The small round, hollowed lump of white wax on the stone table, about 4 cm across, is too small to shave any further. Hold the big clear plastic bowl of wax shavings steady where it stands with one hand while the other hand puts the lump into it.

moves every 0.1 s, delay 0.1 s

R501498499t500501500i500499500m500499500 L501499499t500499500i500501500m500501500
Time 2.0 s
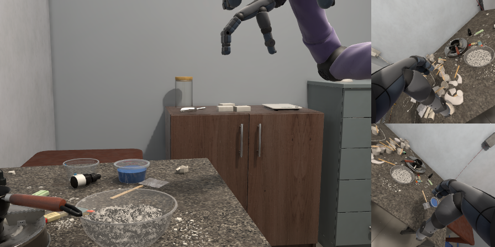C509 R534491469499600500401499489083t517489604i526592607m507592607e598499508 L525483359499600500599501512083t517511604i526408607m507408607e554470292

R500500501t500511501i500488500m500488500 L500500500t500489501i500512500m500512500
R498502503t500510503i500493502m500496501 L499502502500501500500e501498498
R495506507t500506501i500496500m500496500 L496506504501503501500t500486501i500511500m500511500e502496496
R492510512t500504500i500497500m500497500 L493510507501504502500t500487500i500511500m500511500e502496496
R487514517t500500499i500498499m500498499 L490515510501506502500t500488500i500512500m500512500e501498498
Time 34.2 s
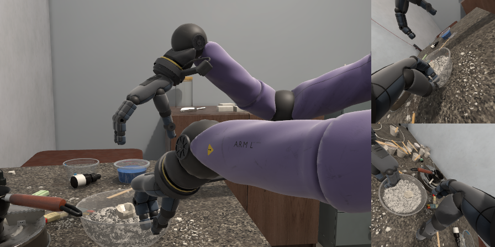C509 R482532435499600499409499458083t516489604i526592607m507592607e558526478 L489562396484596521560527425000t517464605i526450606m507450606e552514309

R516494532500503500500e519493522
R515496531
R515498529500502500500
R514498526
R512498522500502500500
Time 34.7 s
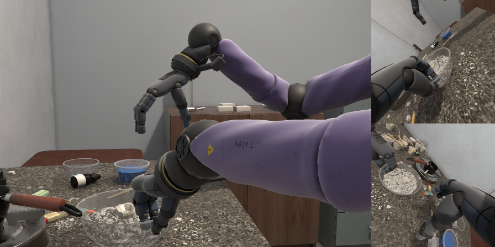C509 R490530452499600500407499462083t516489604i526592607m507592607e569523490 L489562396484596521560527425000t517464605i526450606m507450606e552514309

R509498516
R506499510
R503499504
hold
hold
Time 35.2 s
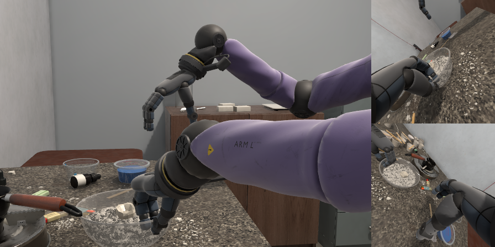C509 R492530459499600499407499463083t516489604i526592607m507592607e575521494 L489562396484596521560527425000t517464605i526450606m507450606e552514309

hold
hold
hold
R502498499
hold
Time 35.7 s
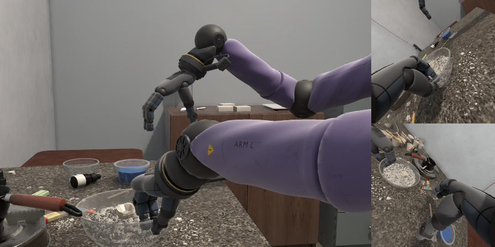C509 R492530459499600499407499463083t516489604i526592607m507592607e575521494 L489562396484596521560527425000t517464605i526450606m507450606e552514309

hold
hold
hold
hold
hold
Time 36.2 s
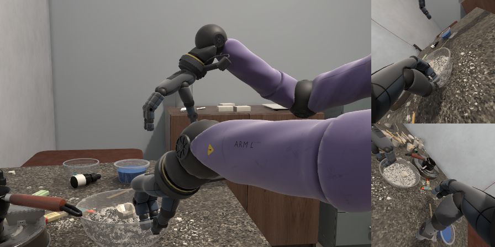C509 R493530459499600499407499463083t516489604i526592607m507592607e575521495 L489562396484596521560527425000t517464605i526450606m507450606e552514309

hold
hold
hold
hold
hold
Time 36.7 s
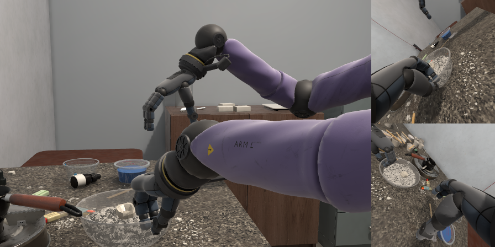C509 R493530459499600499407499463083t516489604i526592607m507592607e575521495 L489562396484596521560527425000t517464605i526450606m507450606e552514309

hold
hold
hold
hold
hold
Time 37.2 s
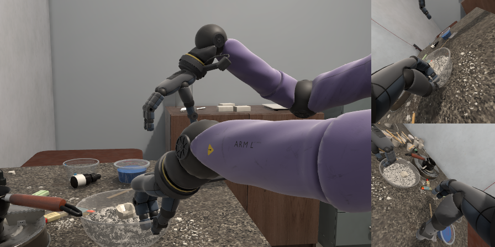C509 R493530459499600499407499463083t516489604i526592607m507592607e575521495 L489562396484596521560527425000t517464605i526450606m507450606e552514309

hold
hold
hold
hold
hold
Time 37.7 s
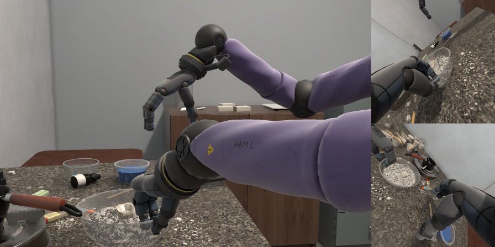C509 R493530459499600499407499463083t516489604i526592607m507592607e575521495 L489562396484596521560527425000t517464605i526450606m507450606e552514309

hold
hold
hold
hold
hold
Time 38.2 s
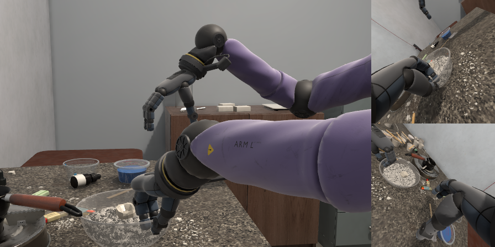C509 R493530459499600499407499463083t516489604i526592607m507592607e575521495 L489562396484596521560527425000t517464605i526450606m507450606e552514309

hold
hold
hold
hold
hold
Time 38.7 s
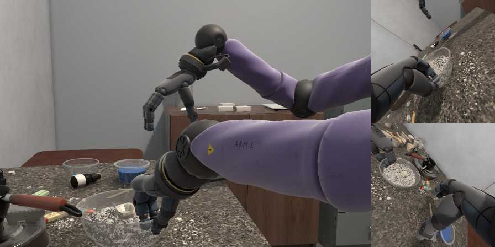C509 R493530459499600499407499463083t516489604i526592607m507592607e575521495 L489562396484596521560527425000t517464605i526450606m507450606e552514309

hold
hold
hold
Lt500494498i500505498
Lt500499500i500501500m500501500
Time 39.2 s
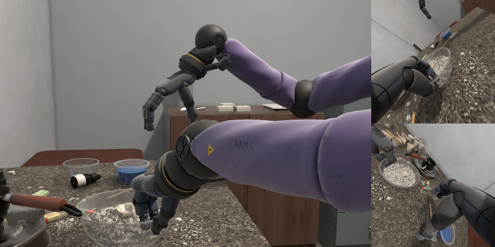C509 R493530459499600499407499463083t516489604i526592607m507592607e575521495 L489562396484596521560527425000t517464605i526450606m507450606e552514309

Lt500502500i500498500m500498500
Lt500503500i500496500m500496500
Lt500508500i500493500m500493500
Lt500518500i500487500m500487500
Lt500516500
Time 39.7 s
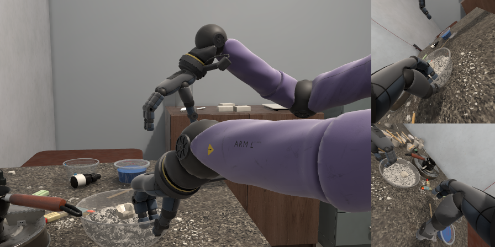C509 R493530459499600499407499463083t516489604i526592607m507592607e575521495 L489562396484596521560527425011t517471605i526444606m507444606e552514309

hold
Li500498500m500498500
hold
L502498499
L502496499
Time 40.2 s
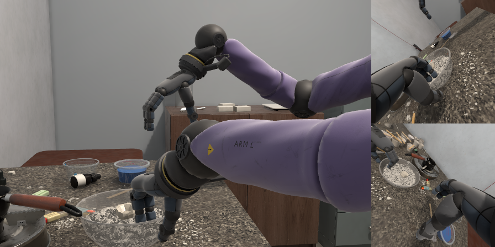C509 R493530459499600499407499463083t516489604i526592607m507592607e575521495 L489562396484596521560527425033t516484605i526435606m507435606e552514309

L502494498500499500500
L503491497500498500500
L504488496500498500500
L504485496500498500500
L504483496499498499500
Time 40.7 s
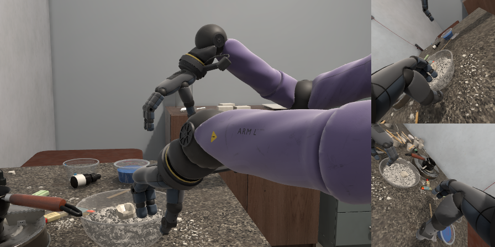C509 R493530459499600499407499463083t516489604i526592607m507592607e575521495 L489558395483596521562526426034t516484605i526435606m507435606e551513307

L505481495499497499500
L506479495499497499500
L506478493499497499500
L507478492499497499500t500509500i500491500m500491500
L509479491499496499500t500521500i500479500m500479500
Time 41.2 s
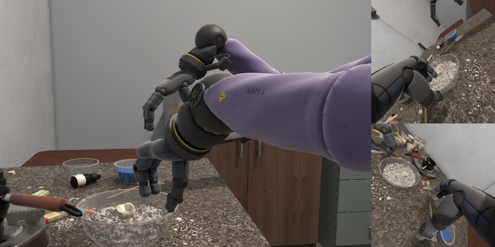C509 R493530459499600499407499463083t516489604i526592607m507592607e575521495 L491548392484597518567524429034t516485605i526435606m507435606e550507303

L509478490499496499500t501523499i500475500m500477500e499487489
L510479488499496499500t500518499m500482500e499486488
L511480486499497499500e500487486
L513481485499497499500t500504499
L514482484499496499500
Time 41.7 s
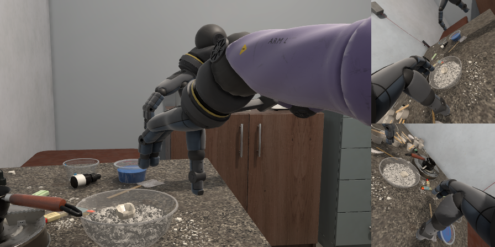C509 R493530459499600499407499463083t516489604i526592607m507592607e575521495 L496538386485598515572521434083t516510604i526409607m507409607e550501296

L515484483499496499500
L515486482499497499500
L515488482499498499500
L515490483499498499500
L514491485
